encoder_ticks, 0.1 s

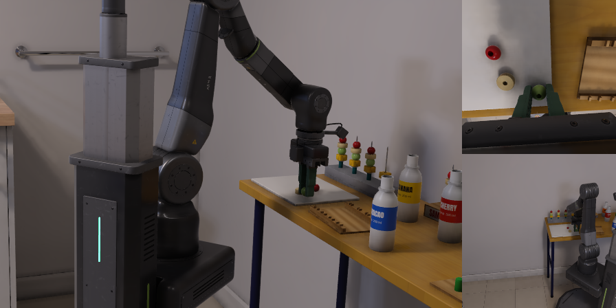R joints 30 20 108 0 52 9, 334 -236 853, 0 0 -100, -64 -77 0, 22. Torso joints 337. Base. Camera -1405 -838 1352, 88 41 -22, 43 -90 4
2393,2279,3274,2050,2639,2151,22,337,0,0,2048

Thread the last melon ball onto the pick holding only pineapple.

2394,2253,3253,2050,2686,2151,16,337,0,0,2048
